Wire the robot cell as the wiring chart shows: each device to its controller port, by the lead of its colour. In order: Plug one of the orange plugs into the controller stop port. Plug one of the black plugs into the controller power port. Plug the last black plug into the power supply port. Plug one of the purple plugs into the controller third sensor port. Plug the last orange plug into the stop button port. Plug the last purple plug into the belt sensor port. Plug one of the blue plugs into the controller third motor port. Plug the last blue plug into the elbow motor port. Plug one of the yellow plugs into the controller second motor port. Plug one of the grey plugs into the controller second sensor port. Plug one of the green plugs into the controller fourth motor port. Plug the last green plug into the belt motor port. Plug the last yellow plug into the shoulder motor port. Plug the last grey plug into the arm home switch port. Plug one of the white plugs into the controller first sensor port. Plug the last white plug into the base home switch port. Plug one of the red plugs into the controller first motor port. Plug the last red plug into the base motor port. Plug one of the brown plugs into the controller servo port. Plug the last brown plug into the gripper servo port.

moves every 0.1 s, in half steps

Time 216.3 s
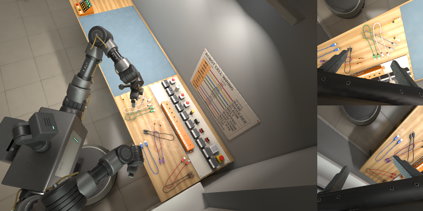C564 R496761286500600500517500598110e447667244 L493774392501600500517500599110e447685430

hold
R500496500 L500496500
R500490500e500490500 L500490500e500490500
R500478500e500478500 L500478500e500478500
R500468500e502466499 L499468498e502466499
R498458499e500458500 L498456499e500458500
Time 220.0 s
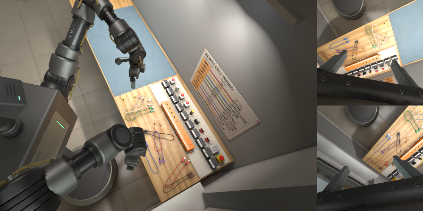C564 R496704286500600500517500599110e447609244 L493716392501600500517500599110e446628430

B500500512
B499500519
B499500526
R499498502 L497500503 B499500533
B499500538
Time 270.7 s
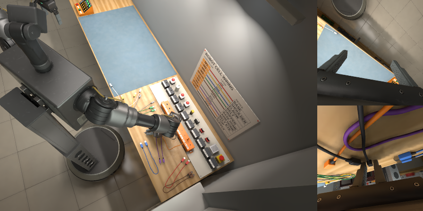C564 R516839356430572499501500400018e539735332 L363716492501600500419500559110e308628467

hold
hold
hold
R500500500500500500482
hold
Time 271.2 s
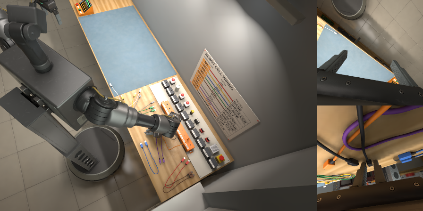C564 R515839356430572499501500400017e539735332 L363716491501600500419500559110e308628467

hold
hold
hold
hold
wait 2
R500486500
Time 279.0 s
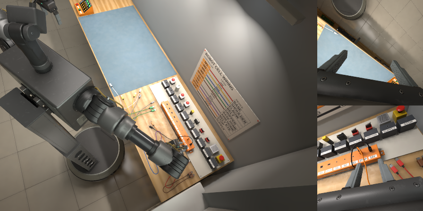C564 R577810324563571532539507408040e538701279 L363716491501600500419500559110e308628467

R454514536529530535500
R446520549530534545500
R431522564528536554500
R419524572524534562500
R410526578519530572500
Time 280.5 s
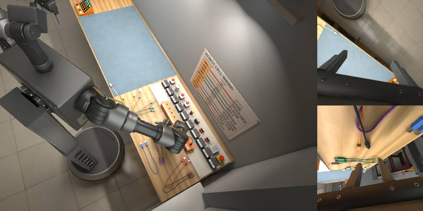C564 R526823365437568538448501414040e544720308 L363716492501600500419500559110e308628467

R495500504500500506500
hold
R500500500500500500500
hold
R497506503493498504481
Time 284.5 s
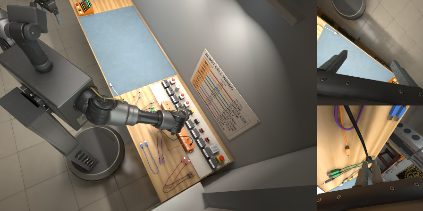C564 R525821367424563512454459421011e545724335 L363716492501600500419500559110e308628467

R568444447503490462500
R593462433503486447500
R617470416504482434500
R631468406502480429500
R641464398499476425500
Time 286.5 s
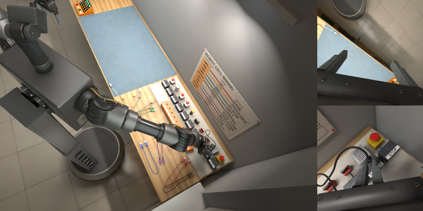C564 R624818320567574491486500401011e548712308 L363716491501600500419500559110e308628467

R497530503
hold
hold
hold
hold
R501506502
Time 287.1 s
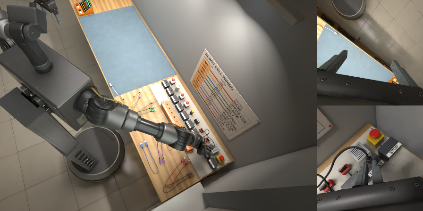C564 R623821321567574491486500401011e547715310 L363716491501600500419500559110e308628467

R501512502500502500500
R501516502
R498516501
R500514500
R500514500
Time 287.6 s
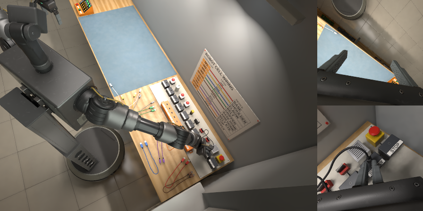C564 R623824321566574490485500401011e546719312 L363716492501600500419500559110e308628467

R500512500
hold
R500508500
hold
hold
R500510500
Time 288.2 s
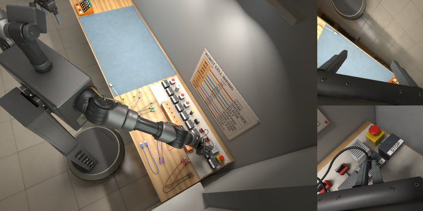C564 R623825321567573490485500401010e546720313 L363716492501600500419500559110e308628467

R500516500
R500522500
R500526500
R500526500
hold
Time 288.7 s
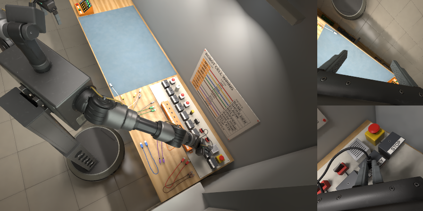C564 R623826321568573490485500401010e545723315 L362717492501600500419501559110e308628467

R500508500
R500500500
R500496500
R500494500
R500494500
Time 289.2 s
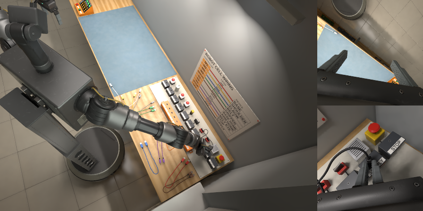C564 R623826321566575490485500401010e545721314 L363716491500600500419500559110e308628467

hold
hold
hold
hold
R500506500
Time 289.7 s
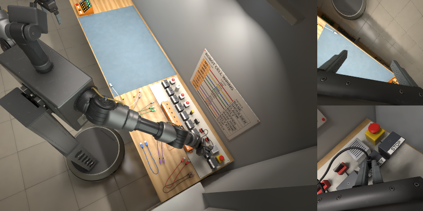C564 R624826321566575490485500401010e545721314 L363716491500600500419500559110e308628467

R500518500
R496520501
hold
R498510501
R498502501
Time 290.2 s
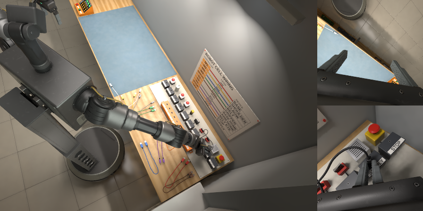C564 R623827321568573490485500401010e545723315 L362717492501600500419501559110e308628467

R498500501
hold
hold
hold
hold
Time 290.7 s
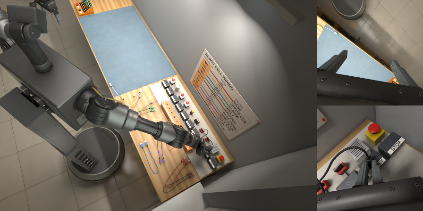C564 R623826321567574490485500401010e545722314 L363716492501600500419500559110e308628467

R498500501500500500513
hold
hold
hold
hold
hold
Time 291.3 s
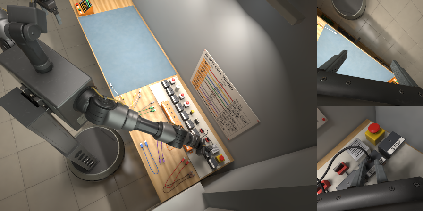C564 R623826321567574490485500401023e545722314 L363716492501600500419500559110e308628467

R496494499
R490482501
R470458505
R442430507
R414404513
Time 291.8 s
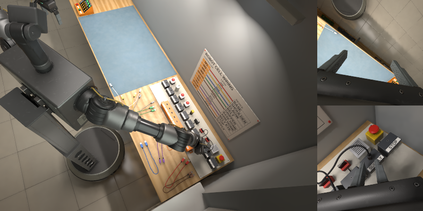C564 R620822321567574490485500401023e547712307 L363716492500600500419500559110e308628467

R396388514501502502500
R397394511502510506517
R410414505504522507500
R422450498505538511500e503474497
R425482486504554513500
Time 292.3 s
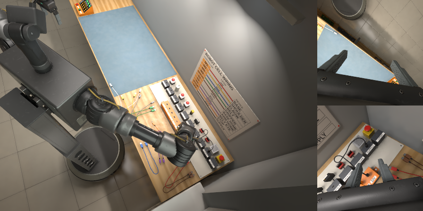C564 R595798323562577484473502404040e545696291 L363716491501600500419500559110e308628467

R411504474502568514500
R390514465499578511500
R376516459493580506500
R375514464490574503500e518532589
R382514466489566499500e520508598
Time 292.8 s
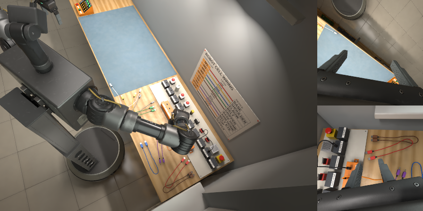C564 R570800316538581455425498434040e549702305 L363716491500600500419500559110e308628467

R384518465486562494500e519504607
R383526463481562491500e509526608
R390546467480556489500e495556595
R409574473483546490500e482580580
R434592480488530493500e474586562
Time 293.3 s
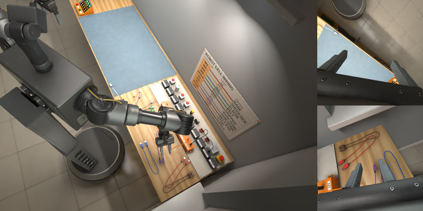C564 R547807309519573434404499471040e550710328 L363716492501600500419500559110e308628467

R461602488e468586549
R482588495498506499500e472566533
R494564500
R496536501
R498516501
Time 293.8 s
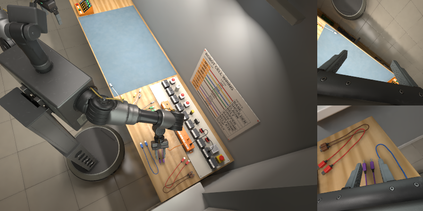C564 R539827307514569429402500481040e544725336 L363716492501600500419500559110e308628467

R500504500
hold
hold
R499506498502502499479
R499514498
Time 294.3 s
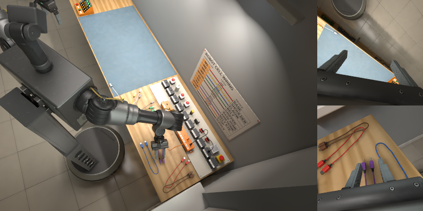C564 R539829307514569429402500481039e544726336 L363716492501600500419500559110e308628467

R499518496501502502500
R499518498501502502500
R501514496
R500516494
R501520489
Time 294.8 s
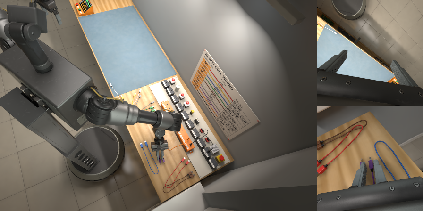C564 R539833306512570429402500483019e543728336 L363716492501600500419500559110e308628467

R501524489
R503526489
R502526493
R501522496e490518493
R499516498e491516490
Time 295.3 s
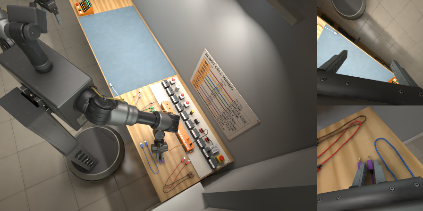C564 R540839304512570429402500483019e540733336 L363716492501600500419500559110e308628467

hold
hold
hold
R500500500500500500481
hold
hold
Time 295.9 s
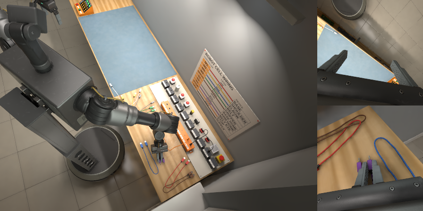C564 R540839304512570429402500483011e540734335 L363716491501600500419500559110e308628467

hold
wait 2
R500484500
R500464500
R502430501502502499500
R503406503503502497500
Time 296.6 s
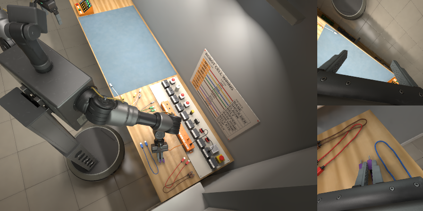C564 R540833304512570430402500483011e543729332 L363716492501600500419500559110e308628467

R510402512509506489500
R516418520515510481500
R529448535531518470500
R539472549545524460500
R550488563557532452500e508450435
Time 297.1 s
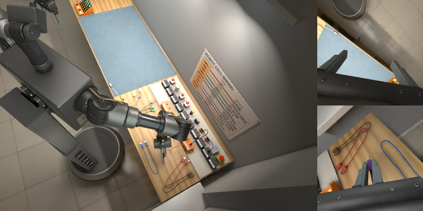C564 R545816310519579442402520495011e549713320 L363716492501600500419500559110e308628467

R557490573568538447500e502452429
R561488580577542448500
R561486582580542452500
R561484580583544457500
R560484578585544463500
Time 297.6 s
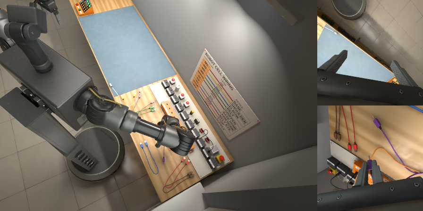C564 R559814329541590484423544547011e548703301 L363716491501600500419500559110e308628467

R565482573587542470500e467486408
R575482572586538475500
R590482565579532479500
R595486562566524485500
R581498549547516490500
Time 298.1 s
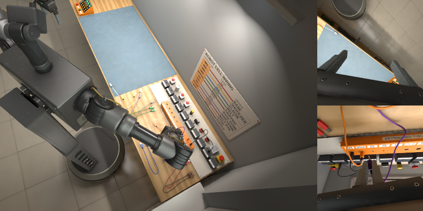C564 R577810345559577523451512586011e543703289 L363716491501600500419500559110e308628467

R559514537532510495500
R531534520518504497500
R510548507
R500546500
R500534500
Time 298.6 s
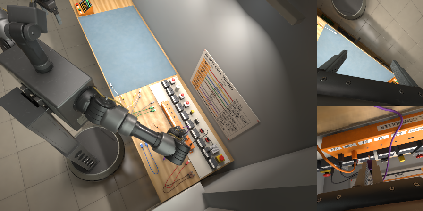C564 R585817350562572532455500589011e543711294 L363716491501600500419500559110e308628467

R500518500
hold
hold
hold
R500504500
R500510500499502498500
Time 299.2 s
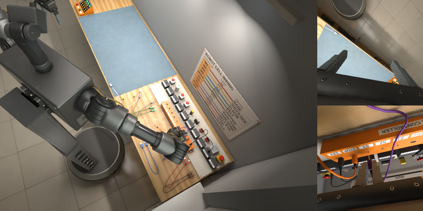C564 R585820350562572532455500589011e543713295 L363716491501600500419500559110e308628467

R500516500
R500516500
R500514500
R500512500
R500508500
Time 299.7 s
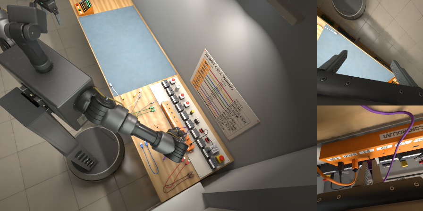C564 R585823350563571531455500589011e543716297 L363716491501600500419500559110e308628467

hold
hold
hold
R500514500
R500524500
R500530500
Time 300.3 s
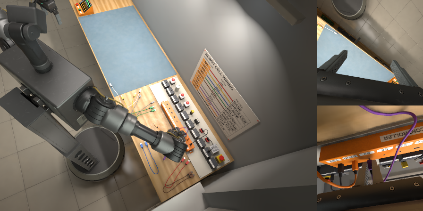C564 R585825350563571531455500590011e542718298 L363716491501600500419500559110e308628467

R500530500
R500528500
hold
R500510500
R500502500e505488503
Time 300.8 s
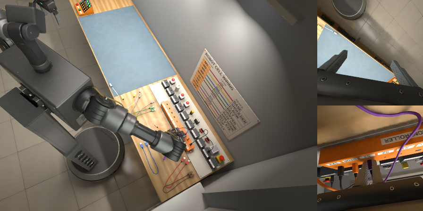C564 R585826350564570531456500590011e542720299 L362717491501600500419500559110e308628467

R500498500
hold
R500496500
hold
hold
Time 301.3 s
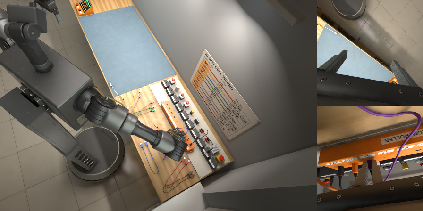C564 R585826350563572531455500589011e543718299 L363716491501600500419500559110e308628467

hold
R498496501500500500513
hold
hold
hold
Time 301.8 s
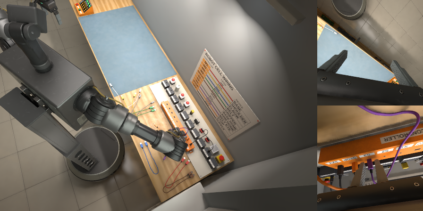C564 R585825350562572531455500589024e543718299 L363716491501600500419500559110e308628467

R495494497
R490484493
R472462483
R446436472
R427426465497494503516
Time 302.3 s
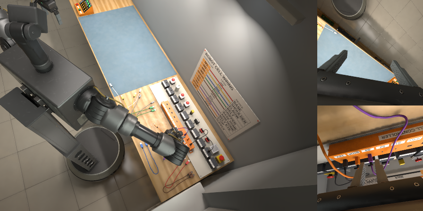C564 R578817346562572531455500589024e542712293 L363716492500600500419500559110e308628467

R421436465492484507500
R433460476484470511500
R450486494477452515500
R464504511475434520500
R465512523474416524500
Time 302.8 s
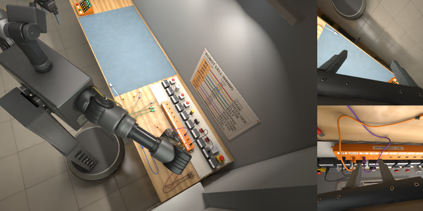C564 R564811344542583537427506568040e541700283 L363716491501600500419500559110e308628467

R461514530476406526500
R452512537484400525500
R449510540494398523500
R447510540506398521500e519516542
R450508542518400520500e522524554
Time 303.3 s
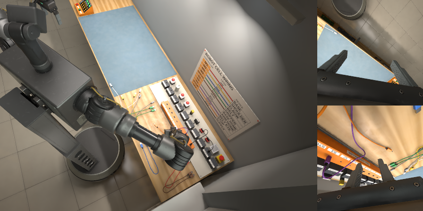C564 R553814352491588546400494492040e543699287 L363716491501600500419500559110e308628467

R450506542528402519500
R452506537534408517500
R457510531539420514500
R468520526536436510500
R476536519529456508500
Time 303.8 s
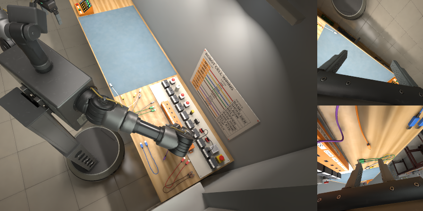C564 R544817360450572549428496431040e547709302 L363716491501600500419500559110e308628467

R485542513521472506500
R491538505511486503500
R496522501
R498510499
hold
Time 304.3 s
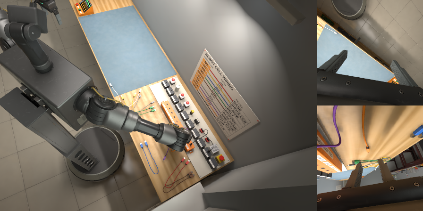C564 R542823361444567549434500425040e546718310 L363716491501600500419500559110e308628467

hold
hold
R495500506500502500500
R489500514500504500500
R476500524500508500500
